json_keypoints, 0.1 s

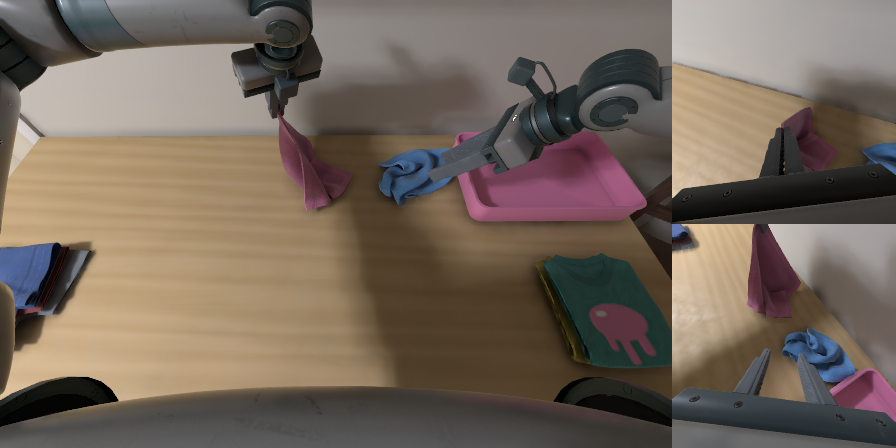R 533 -208 937, 32 48 -81, 81 -58 -2, 50. L 642 120 982, 44 22 -87, 45 -89 0, 3. Base. Head 0 57. Camera 125 -1 1358, 54 0 -84, 0 -100 0
{"right": {"points": [493.6, -266.4, 1034.5, 504.2, -188.0, 937.7, 560.9, -228.7, 936.2]}, "left": {"points": [589.3, 93.9, 1086.8, 647.4, 110.1, 982.4, 637.2, 130.7, 982.4]}, "base": [0.0, 0.0, 0.000], "head": [0.001, 0.994]}

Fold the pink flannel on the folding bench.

{"right": {"points": [493.6, -266.3, 1034.9, 504.2, -187.9, 938.2, 561.0, -228.7, 936.6]}, "left": {"points": [577.7, 93.4, 1107.6, 637.2, 115.1, 1005.1, 626.8, 133.7, 1005.2]}, "base": [-0.2, -0.1, 0.000]}
